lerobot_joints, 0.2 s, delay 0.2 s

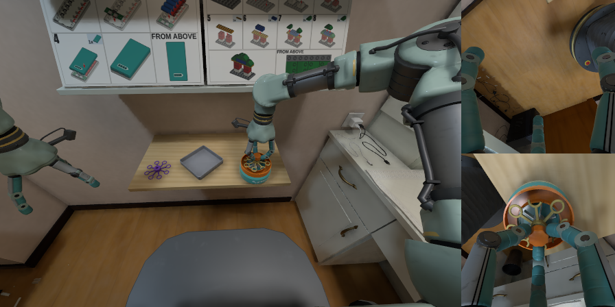R joints 118 22 -126 95 138 -78 137, 513 -122 107, -1 0 -100, 56 -83 0, 25, tips 0 -19 148, 18 11 148, -19 12 148. L joints 78 79 -58 112 -139 140 -111, 378 452 150, 0 0 -100, 0 -100 0, 142, tips 0 82 147, 71 -41 147, -71 -41 147. Torso joints 275. Base. Head -3 44. Camera 107 -2 514, 72 -4 -70, -5 -100 0
{"right_j1.pos": 118.2, "right_j2.pos": 22.0, "right_j3.pos": -126.1, "right_j4.pos": 95.4, "right_j5.pos": 138.3, "right_j6.pos": -77.6, "right_j7.pos": 136.7, "right_grip.pos": 18, "right_thumb_x.pos": 0.0, "right_thumb_y.pos": -19.5, "right_thumb_z.pos": 147.9, "right_index_x.pos": 18.0, "right_index_y.pos": 10.6, "right_index_z.pos": 148.1, "right_middle_x.pos": -18.7, "right_middle_y.pos": 11.5, "right_middle_z.pos": 147.7, "left_j1.pos": 77.6, "left_j2.pos": 78.6, "left_j3.pos": -58.2, "left_j4.pos": 111.8, "left_j5.pos": -139.0, "left_j6.pos": 140.3, "left_j7.pos": -110.8, "left_grip.pos": 100, "left_thumb_x.pos": 0.0, "left_thumb_y.pos": 82.0, "left_thumb_z.pos": 146.6, "left_index_x.pos": 71.1, "left_index_y.pos": -41.1, "left_index_z.pos": 146.5, "left_middle_x.pos": -71.1, "left_middle_y.pos": -41.0, "left_middle_z.pos": 146.5, "t1.pos": 275.3, "forward.pos": 0.0, "left.pos": 0.0, "turn_left.pos": 0.0, "pan.pos": -2.8, "tilt.pos": 44.0}

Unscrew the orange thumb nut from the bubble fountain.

{"right_j1.pos": 118.1, "right_j2.pos": 22.2, "right_j3.pos": -126.1, "right_j4.pos": 95.6, "right_j5.pos": 138.1, "right_j6.pos": -77.6, "right_j7.pos": 136.5, "right_grip.pos": 6, "right_thumb_x.pos": 0.0, "right_thumb_y.pos": -4.0, "right_thumb_z.pos": 139.6, "right_index_x.pos": -0.1, "right_index_y.pos": 0.0, "right_index_z.pos": 136.6, "right_middle_x.pos": -1.4, "right_middle_y.pos": 0.0, "right_middle_z.pos": 136.8, "left_j1.pos": 77.7, "left_j2.pos": 78.6, "left_j3.pos": -58.1, "left_j4.pos": 111.9, "left_j5.pos": -139.0, "left_j6.pos": 140.4, "left_j7.pos": -110.7, "left_grip.pos": 100, "left_thumb_x.pos": 0.0, "left_thumb_y.pos": 82.0, "left_thumb_z.pos": 146.6, "left_index_x.pos": 71.1, "left_index_y.pos": -41.1, "left_index_z.pos": 146.5, "left_middle_x.pos": -71.1, "left_middle_y.pos": -41.0, "left_middle_z.pos": 146.5, "t1.pos": 275.3, "forward.pos": -0.1, "left.pos": 0.1, "turn_left.pos": 0.0, "pan.pos": -2.8, "tilt.pos": 44.0}
